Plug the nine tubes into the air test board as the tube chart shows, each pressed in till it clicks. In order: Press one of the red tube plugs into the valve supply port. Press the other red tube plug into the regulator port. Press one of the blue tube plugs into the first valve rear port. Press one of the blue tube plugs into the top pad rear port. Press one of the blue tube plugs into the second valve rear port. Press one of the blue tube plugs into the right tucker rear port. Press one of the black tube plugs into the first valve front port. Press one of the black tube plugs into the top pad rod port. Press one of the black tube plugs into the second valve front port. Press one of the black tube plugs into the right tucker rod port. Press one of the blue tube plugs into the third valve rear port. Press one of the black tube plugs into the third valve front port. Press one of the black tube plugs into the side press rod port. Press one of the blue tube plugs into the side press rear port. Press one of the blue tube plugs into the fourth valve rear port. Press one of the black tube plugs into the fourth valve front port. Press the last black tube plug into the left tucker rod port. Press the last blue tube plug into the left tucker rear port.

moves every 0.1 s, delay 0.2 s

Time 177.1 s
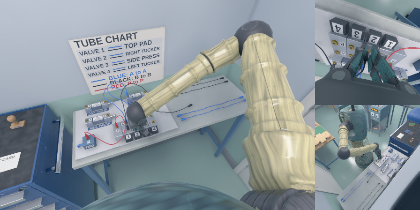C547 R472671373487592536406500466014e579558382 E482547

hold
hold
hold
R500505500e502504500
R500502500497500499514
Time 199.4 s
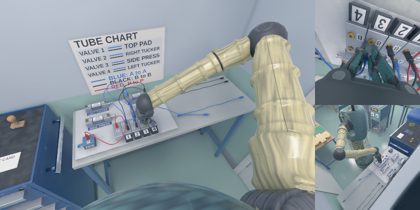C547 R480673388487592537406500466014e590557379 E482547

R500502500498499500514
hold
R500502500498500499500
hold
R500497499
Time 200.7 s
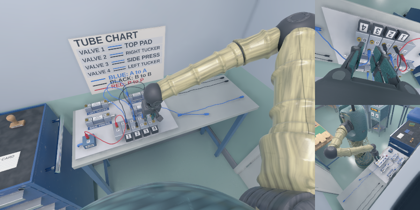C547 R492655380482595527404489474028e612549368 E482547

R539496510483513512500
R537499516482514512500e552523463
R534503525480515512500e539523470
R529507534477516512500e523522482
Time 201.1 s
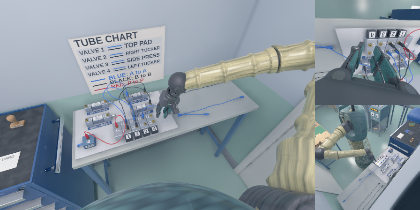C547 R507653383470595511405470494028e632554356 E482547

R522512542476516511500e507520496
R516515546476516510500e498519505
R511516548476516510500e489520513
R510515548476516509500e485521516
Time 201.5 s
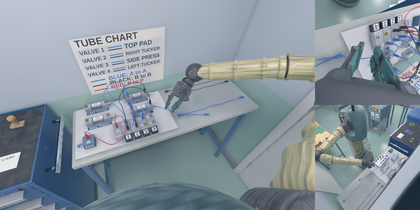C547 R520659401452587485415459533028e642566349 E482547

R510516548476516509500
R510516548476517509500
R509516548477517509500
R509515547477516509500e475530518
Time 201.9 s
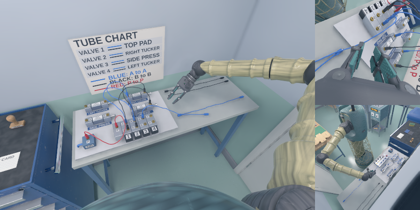C547 R525665422436571470432467566028e634575357 E482547

R509514545478515509500
R508514541480514508500
R506512535484512506500
R505510529487510505500
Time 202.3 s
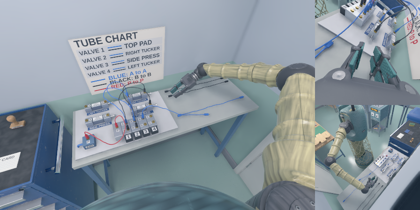C547 R529672442421550465453485587028e621588365 E482547

R504507521490507504500
R502505515493505503500
R501504511495504501500
R500502507497502501500
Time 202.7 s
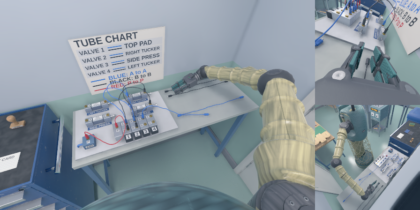C547 R532675452414540467463496593028e614595369 E482547

R500501502498501500500
R499500500
hold
hold
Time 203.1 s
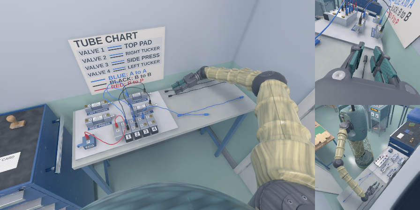C547 R532677455413538468466500594028e610598370 E482547

hold
R492508499
R486517499
R486519499e490515502
R491516500500501500500
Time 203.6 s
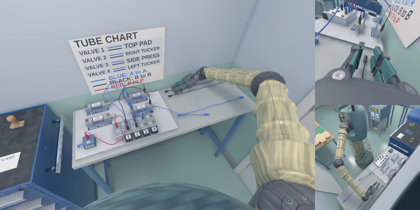C547 R529680454413538468465500594028e607600371 E482547

R495514499
R496510499
R498507499
hold
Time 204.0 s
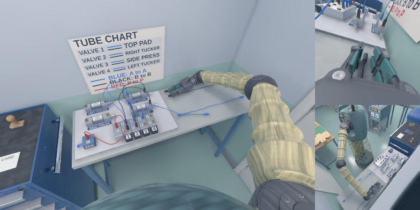C547 R527685454413537468466500594028e605604372 E482547

hold
hold
R499501499501500500490
R499501499501500500490
R499501500500500500472
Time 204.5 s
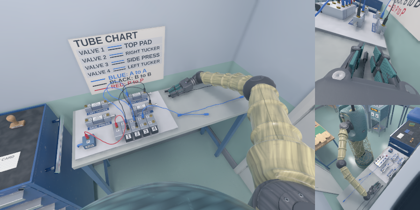C547 R527686454413537468466500594028e604605372 E482547

hold
hold
hold
hold
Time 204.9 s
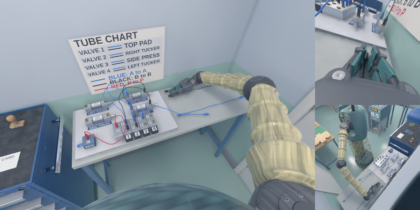C547 R527686454413537468466500594014e604605372 E482547

hold
R499488498501499499500
R499476494503498498500
R500469482509493497500
R499469468515488495500
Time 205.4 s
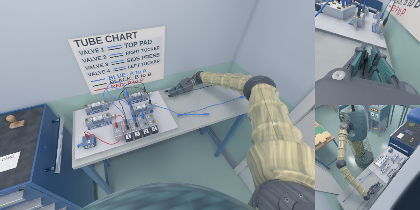C547 R526685454413537468466500594014e605604371 E482547

R499473460519484494500e535462484
R499477457522482493500e534466482
R499479456523481492500e532468481
R499479456522480492500
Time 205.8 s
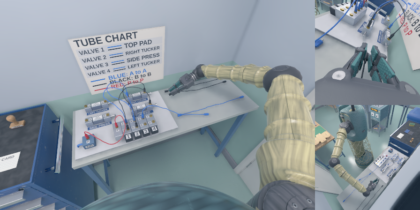C547 R526673443421550464452484586014e619589367 E482547

R499479456522480492500
R498480456522481492500
R496481456522482491500e522477481
R492484455522482490500
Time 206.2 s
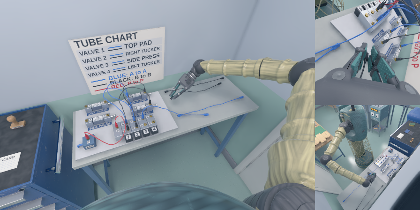C547 R526665424438570465428466560014e631576359 E482547

R487489454521483490500
R481494453521484489500
R476498454521486488500e494479502
R471501454521487488500e485480510
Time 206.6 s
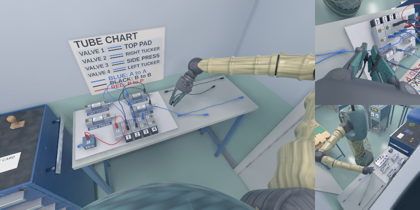C547 R522658405456587478411462526014e639566352 E482547

R469504454520487487500e474479519
R468505455520487487500e460477527
R468506456520488487500e450479532
R468505460520489488500e444483534
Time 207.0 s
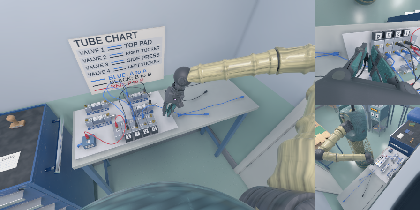C547 R509658383477597503403477494014e628554359 E482547

R468506475518489491500
R468507493515490494500
R474506509509492497500
R481505517505495500500
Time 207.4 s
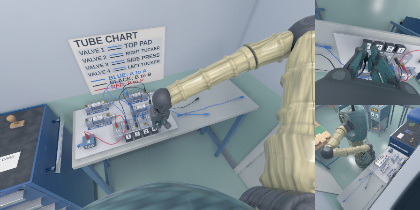C547 R495660369489596528404497474014e603548372 E482547

R488504518503497501500
R492502514502498501500
R494501510502498501500
R495501506
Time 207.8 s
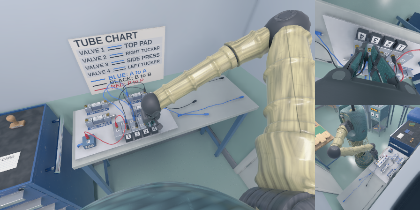C547 R487663375488593534406500467014e596548375 E482547

hold
hold
hold
hold
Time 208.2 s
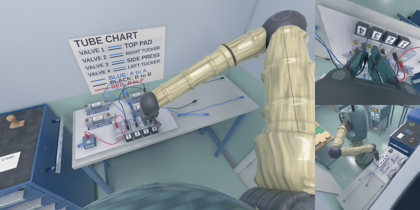C547 R486663377487593535406500465014e596549375 E482547

hold
R497507499e496508503
R494514498e492512506
R495515498e492512505
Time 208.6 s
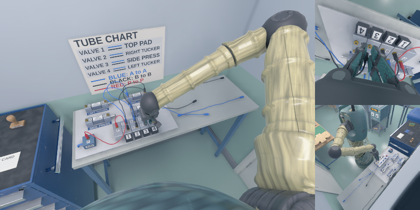C547 R486663378487593535406500465014e596549375 E482547

R497512499
R499511499
R500510499
R500511499
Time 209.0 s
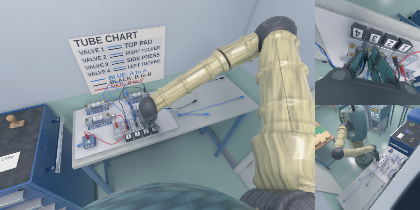C547 R484669377487593535406500465014e593553377 E482547

R500513499
R500512500
hold
hold
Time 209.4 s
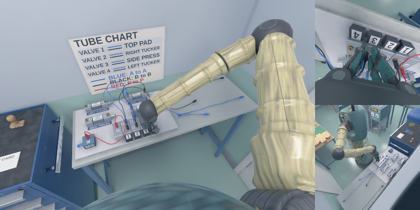C547 R484671377487592537406500466014e592555378 E482547

hold
hold
R500505500
R500503500498500499514
R500502500
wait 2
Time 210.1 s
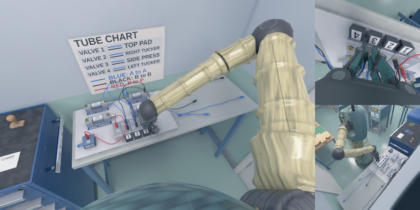C547 R484672377487592536406500465025e592555378 E482547

R501497498
R503487493
R505475488499500499500
R512463485499498496500e513473490
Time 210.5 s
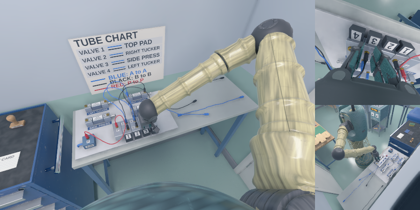C547 R484671376487593535406500466028e593554377 E482547

R520458488498495492500e516466486
R530465502495491484500e512462485
R537476517493487477500e504464487
R539483526492485474500
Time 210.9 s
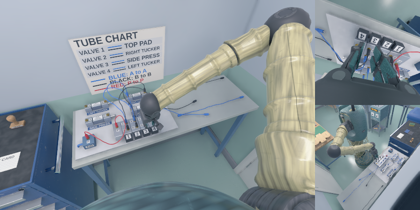C547 R490658372491594534408505462028e597545374 E482547

R539485528492485474500
R539486527492485474500e488477495
R540489528492484473500e486482498
R539496531492483473500e481490503
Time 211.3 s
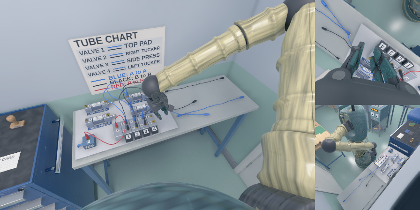C547 R508649382522595524427532440028e597528368 E482547

R537504534491482474500
R536513536490480475500
R535518538490479475500e471506512
R533523539490478476500e469512514
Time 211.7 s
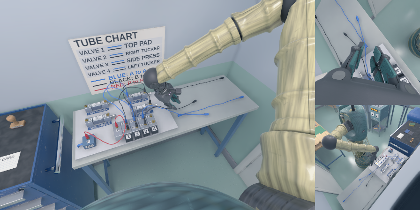C547 R523648394547586522456544422028e592526369 E482547

R531527539490478476500e468513514
R531527539489477476500e467515514
R530527539489477477500e468517513
R528526538490478478500e470518512
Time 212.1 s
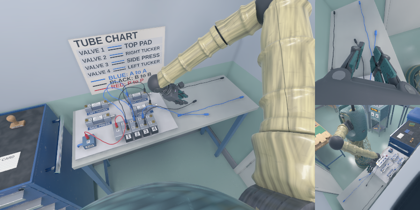C547 R538657411567569528498539408028e580529374 E482547

R527525535490480479500e472520511
R523521530492483483500e477518509
R518517524494486487500e484514506
R513512518495489490500e489511504
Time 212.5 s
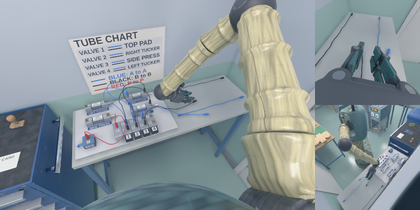C547 R552670428576549542540514410028e565539380 E482547

R510509513497492492500
R507507509498494495500
R504505506498496497500
R502502503499498498500
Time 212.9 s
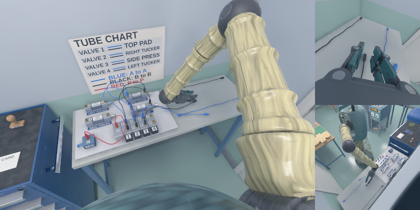C547 R557675436576542550554502416028e561543381 E482547

hold
hold
R506508501
R511517503500499500500
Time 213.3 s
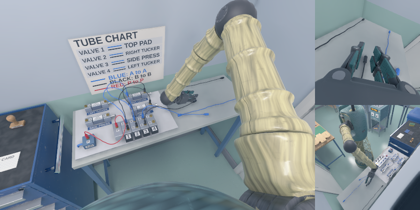C547 R558676437576541551556500417028e560543382 E482547

R510519503e504517504
R506516503
R504513502
R502510501501499500500
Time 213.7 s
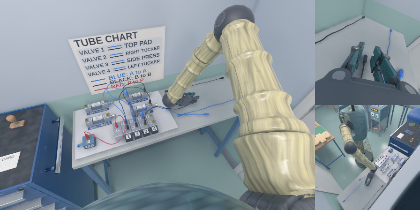C547 R561681438575541552557499418028e561548383 E482547

R500505500
hold
R500502500499500501490
R500502500499500501490
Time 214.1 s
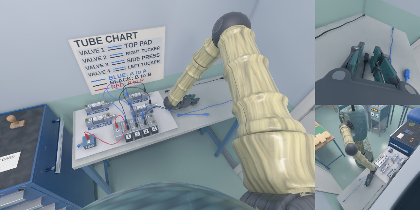C547 R563686439575540553557500418028e560552384 E482547

R500502500500500500490
R500502499500500500481
hold
hold
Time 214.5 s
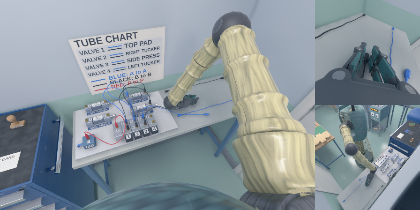C547 R563686439575540553557500418015e560552384 E482547

hold
hold
R499488499499500501500e507488497
R496474497497500503500e514474493
R488464489494500509500e525460487
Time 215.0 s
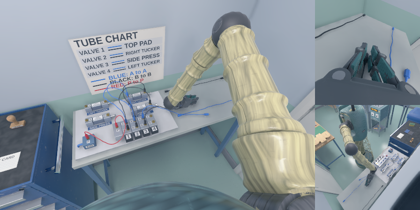C547 R563685438575540552557500418014e561550383 E482547

R480462481491500515500e534454482
R473462475489502519500e542456478
R468464472489504522500e545462476
R464464470494509522500e539470478
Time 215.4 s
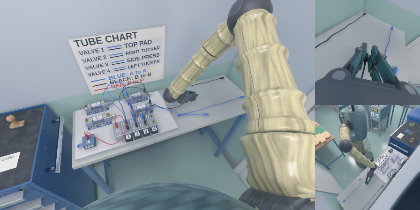C547 R558673434569553549558501418014e570536379 E482547

R460463469501515522500e530477481
R457463469507520521500e520482485
R456463469511524520500e512484488
R456464469513527519500e505485491
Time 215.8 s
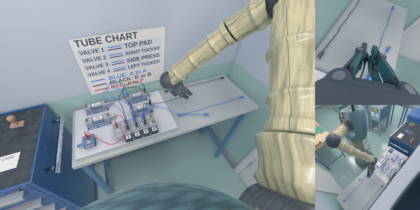C547 R540655420551578536541515410014e588520368 E482547

R457465469514528519500e500486492
R456467470514528518500e496486494
R454467470513529518500e491486495
R451469472512530519500e485485496
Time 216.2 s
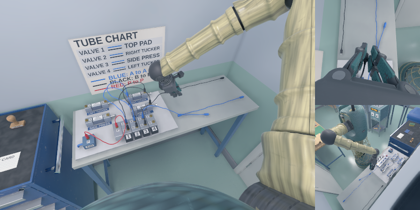C547 R522639407541584535497540408014e589514364 E482547

R449471475512531519500e481487498
R448474478510531518500e476490501
R447478481508531518500e473492502
R445483485507532519500e470494503
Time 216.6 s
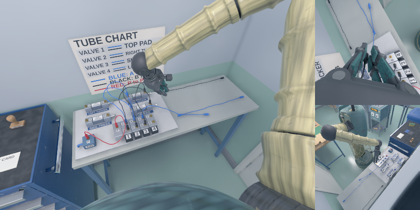C547 R503627397533588535453547426014e583509363 E482547

R444487488506532519500e469497504
R446491491505532518500e468500505
R449495493504533517500e468501505
R453499496503534515500e467503505
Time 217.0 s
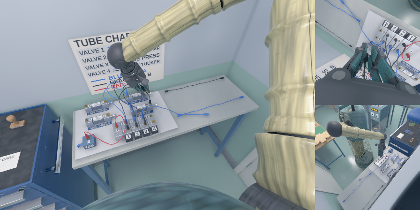C547 R480619390525592531415536462014e570506364 E482547

R457503498502535513500e468505506
R463507500502536512500e468506505
R468511502501536510500e472507505
R473515503500536508500e473511506
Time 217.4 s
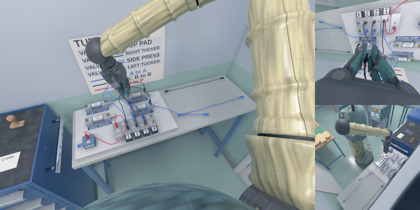C547 R460618388518595525402516511014e556507366 E482547

R474519505500535507500e472512506
R469527507502534505500e461515506
R463535508504531501500e447521505
R459542508506522496500e435525501
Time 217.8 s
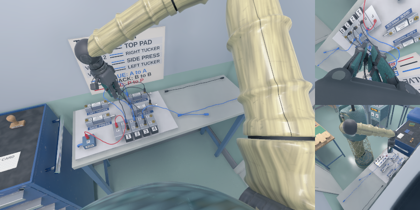C547 R448625389517597516421504561014e543511368 E482547

R458545509507513493500e428530497
R461543508508506491500e430531493
R467540507508503492500e438532491
R477535505506501494500e456529493
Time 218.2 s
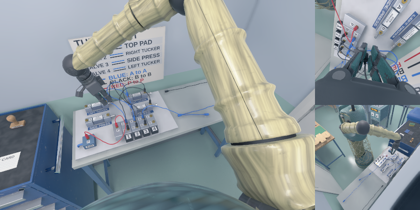C547 R429644393529595516448502585014e509526368 E482547

R487531503503500496500e472524496
R495524502e485517499
R499518500e494511501
R500512499e497507501
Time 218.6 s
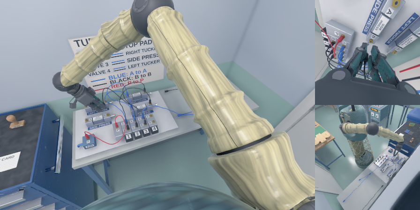C547 R420658395537591521450500587014e496535367 E482547

R500507499e499505501
R500504500
hold
hold
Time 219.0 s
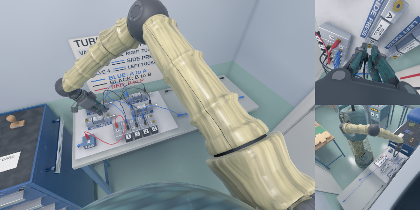C547 R420664395537591521450500586014e494539367 E482547

hold
hold
R499507502
R499514504
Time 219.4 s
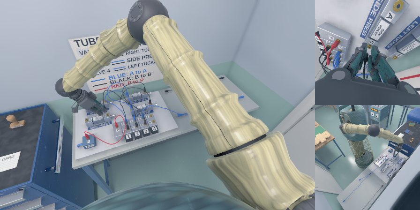C547 R420664395537591521450500586014e494539367 E482547

R499516503
R499513502
R499511500e498509502
R500510500e499508502
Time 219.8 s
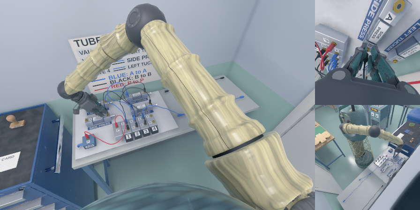C547 R419669397537591521450500586014e492543367 E482547

R500511500e499508502
R500513500e500509502
R500512500
hold
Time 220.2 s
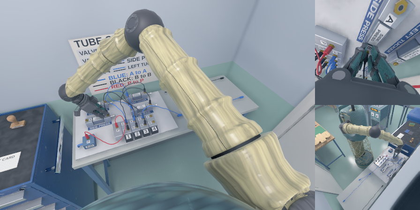C547 R419673397537590522450500586014e491546368 E482547

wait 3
R500505500
R500503500499500502514
R500502500
hold
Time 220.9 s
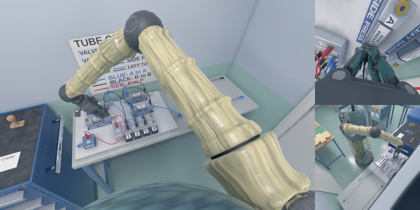C547 R419673397537590522450500586014e491546368 E482547

hold
R499498499500500500500
R493489496
R487476492
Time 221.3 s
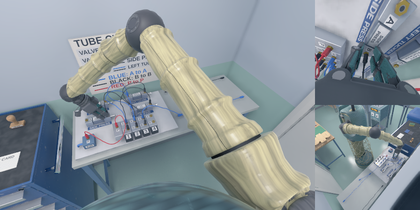C547 R419673397536591521450500586028e491546368 E482547

R483461489e497479492
R483451487e500474491
R490443490e505467491
R498440492499499499500e511463491
